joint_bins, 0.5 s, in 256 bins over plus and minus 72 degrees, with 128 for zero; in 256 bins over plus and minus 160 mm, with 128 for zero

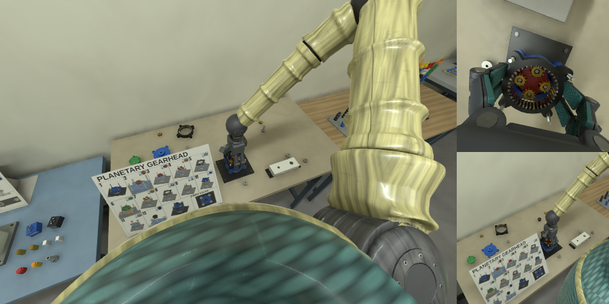R joints 122 36 23 127 -95 -39 -11, 554 -234 88, 1 -1 -100, 100 -1 1, 92. Torso joints 799. Base. Head -21 53. Camera 119 -28 789, 55 -22 -80, -37 -93 0

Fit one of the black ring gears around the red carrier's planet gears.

126 127 128 127 126 129 130 186 127 128 128 128 128 128
